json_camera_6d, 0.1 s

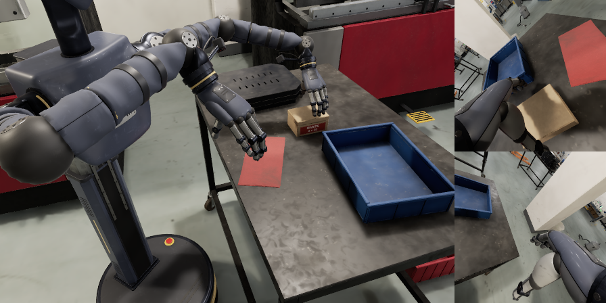R 22 -22 709, 8 79 61, 84 28 -46, 96, tips 15 -12 123, 21 106 124, 4 106 125, -13 107 122, -28 104 102. L 310 -176 1269, 8 78 62, -22 -59 78, 96, tips 16 24 116, 21 -118 117, 4 -118 118, -13 -119 114, -27 -113 96. Camera 1616, -8 -79 -61
{"right": {"position": [0.022, -0.022, 0.709], "rotation": [0.536, -0.552, 0.638, 0.840, 0.279, -0.465], "gripper": 0.096, "thumb": [0.015, -0.012, 0.123], "index": [0.021, 0.106, 0.124], "middle": [0.004, 0.106, 0.125], "ring": [-0.013, 0.107, 0.122], "little": [-0.028, 0.104, 0.102]}, "left": {"position": [0.310, -0.176, 1.269], "rotation": [-0.972, 0.197, -0.128, -0.222, -0.589, 0.777], "gripper": 0.096, "thumb": [0.016, 0.024, 0.116], "index": [0.021, -0.118, 0.117], "middle": [0.004, -0.118, 0.118], "ring": [-0.013, -0.119, 0.114], "little": [-0.027, -0.113, 0.096]}}

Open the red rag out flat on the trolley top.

{"right": {"position": [0.022, -0.022, 0.709], "rotation": [0.536, -0.553, 0.638, 0.840, 0.279, -0.465], "gripper": 0.096, "thumb": [0.015, -0.012, 0.123], "index": [0.021, 0.106, 0.124], "middle": [0.004, 0.106, 0.125], "ring": [-0.013, 0.107, 0.122], "little": [-0.028, 0.104, 0.102]}, "left": {"position": [0.308, -0.197, 1.253], "rotation": [-0.972, 0.196, -0.130, -0.222, -0.590, 0.776], "gripper": 0.096, "thumb": [0.016, 0.024, 0.116], "index": [0.021, -0.118, 0.118], "middle": [0.004, -0.118, 0.118], "ring": [-0.013, -0.119, 0.115], "little": [-0.029, -0.116, 0.093]}}
